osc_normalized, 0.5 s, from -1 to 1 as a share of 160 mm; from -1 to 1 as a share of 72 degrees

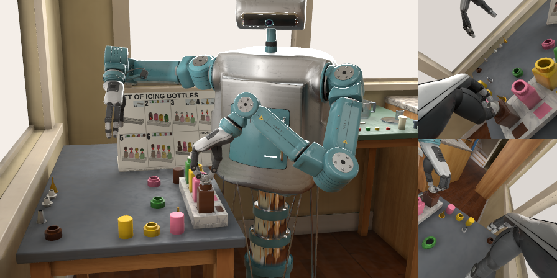R 420 -320 242, 0 0 -100, 87 50 0, 96, tips 15 -12 123, 21 106 124, 4 106 125. L 387 -34 142, 0 -1 -100, -64 77 -1, 9, tips 15 -36 124, 21 -61 125, 4 -57 125. Base. Camera 1464 605 588, -83 -49 -26, -51 86 1

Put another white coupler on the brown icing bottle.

[0.000, 0.000, 0.000, 0.000, 0.000, 0.000, -1.00, 0.000, 0.000, 0.000, 0.000, 0.000, 0.000, 0.000, 0.000, 0.000, 0.000, -0.001, -0.031, 0.000, 0.000, 0.000, 1.00, 0.008, 0.000, 0.003, 0.000, 0.000, 0.000, 0.000, 0.000, 0.000, 0.000, 0.000, 0.000]
